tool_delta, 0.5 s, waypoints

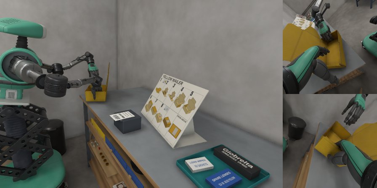R -341 407 1167, -6 99 11, -25 -12 96, 3, tips 17 53 121, 20 71 125, 4 70 124, -12 69 121, -28 72 109. L -423 307 1395, 1 100 2, -51 -2 86, 96, tips 15 12 123, 21 -106 124, 4 -106 125, -13 -107 122, -28 -103 103. Base. Camera 1224, 1 29 96, 100 -4 0

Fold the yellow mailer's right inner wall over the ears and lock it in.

R484476494500500495497t502526483i500481495m500492498r500498499l500498500 L506512494503499477499t501500500i500500500m500501500r500500500l500499499 B500500500
